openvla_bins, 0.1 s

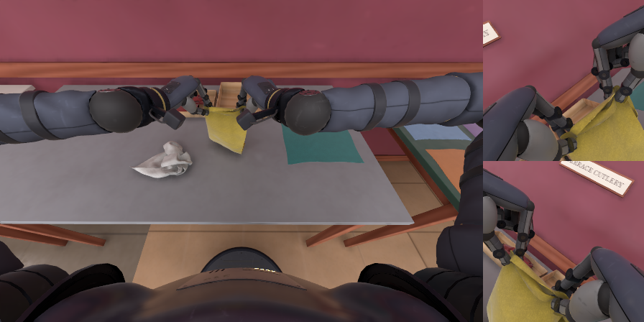R 2 -152 453, -33 12 94, -31 -95 2, 0, tips 15 35 125, 24 49 125, 6 49 124, -10 43 56, -22 41 51. L -98 -153 456, 35 13 93, -34 94 -1, 1, tips 16 -34 125, 25 -50 126, 7 -50 126, -10 -43 56, -22 -42 51. Base. Head 0 54. Camera 523, 0 -58 -81

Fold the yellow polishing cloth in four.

130 119 125 131 128 128 0 128 128 128 128 128 128 128 128 128 128 128 128 128 128 128 130 118 125 132 127 128 0 128 128 128 128 128 128 128 128 128 128 128 128 128 128 128 128 128 128 128 128
